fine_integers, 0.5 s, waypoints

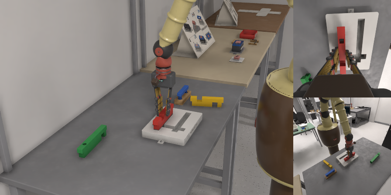R 597 -24 81, 0 0 -100, -100 -1 0, 23. Base. Camera 36 1302 811, 39 -82 -42, -91 -42 -3
59666,-2450,8070,22314,-22101,8,2337,0,0,0

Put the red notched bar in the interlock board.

59747,-2498,7908,22294,-22073,-88,70,30,78,3
